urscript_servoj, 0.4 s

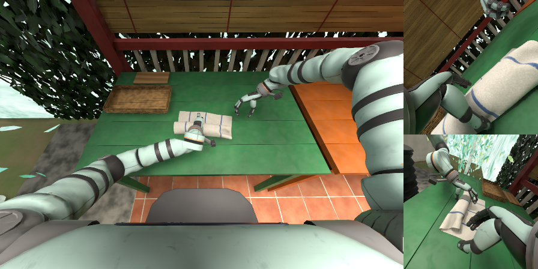R joints 96 41 -138 60 -149 -71 -65, 510 -197 109, -40 8 -91, 27 96 -4, 34, tips 13 16 104, 17 62 105, 4 63 105. L joints 38 20 -63 96 7 -85 102, 492 7 35, 37 -3 -93, -93 6 -38, 81, tips 13 6 103, 18 -85 106, 3 -89 105. Torso joints 294. Base. Head 0 55. Camera 103 -1 607, 51 0 -86, 0 -100 0
servoj([1.6793, 0.7239, -2.4057, 1.0418, -2.6082, -1.2395, -1.1411]) # right
rq_move(148) # right
set_thumb([0.013, 0.016, 0.104]) # right
set_index([0.017, 0.062, 0.105]) # right
set_middle([0.004, 0.063, 0.105]) # right
servoj([0.6679, 0.3476, -1.0986, 1.6729, 0.1146, -1.4852, 1.7725]) # left
rq_move(0) # left
set_thumb([0.013, 0.006, 0.103]) # left
set_index([0.018, -0.085, 0.106]) # left
set_middle([0.003, -0.089, 0.105]) # left
set_torso([0.294])
set_base([0.000, 0.000, 0.0000])
set_head([-0.0001, 0.9585])

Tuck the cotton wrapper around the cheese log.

rq_move(147) # right
set_thumb([0.013, 0.015, 0.104]) # right
servoj([0.6685, 0.3469, -1.0983, 1.6715, 0.1148, -1.4850, 1.7723]) # left
rq_move(3) # left
set_thumb([0.014, 0.005, 0.103]) # left
set_index([0.018, -0.088, 0.104]) # left
set_middle([0.003, -0.088, 0.105]) # left
set_head([-0.0012, 0.9585])
